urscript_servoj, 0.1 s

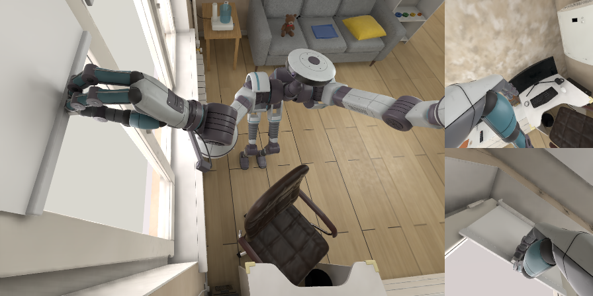R joints 136 34 -28 59 -63 -58 27, 664 -694 1903, 0 -100 0, 0 0 100, 4, tips 22 49 153, 30 73 155, 6 74 154. L joints 150 17 -45 45 53 -115 17, 789 212 1649, 0 0 -100, -100 0 0, 119, tips 21 14 152, 30 -130 154, 6 -130 154. Torso joints 429. Camera 895 -499 2185, -44 7 -90, 9 100 3
servoj([2.3797, 0.5933, -0.4811, 1.0229, -1.0974, -1.0117, 0.4659]) # right
rq_move(246) # right
set_thumb([0.022, 0.049, 0.153]) # right
set_index([0.030, 0.073, 0.155]) # right
set_middle([0.006, 0.074, 0.154]) # right
servoj([2.6137, 0.2955, -0.7798, 0.7828, 0.9180, -2.0099, 0.3006]) # left
rq_move(0) # left
set_thumb([0.021, 0.014, 0.152]) # left
set_index([0.030, -0.130, 0.154]) # left
set_middle([0.006, -0.130, 0.154]) # left
set_torso([0.429])

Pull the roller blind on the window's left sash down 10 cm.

servoj([2.3093, 0.6216, -0.4605, 1.1085, -1.0824, -1.0385, 0.4524]) # right
rq_move(255) # right
set_thumb([0.025, 0.077, 0.141]) # right
set_index([0.029, 0.053, 0.147]) # right
set_middle([0.007, 0.064, 0.150]) # right
servoj([2.6144, 0.2944, -0.7803, 0.7804, 0.9175, -2.0090, 0.2997]) # left
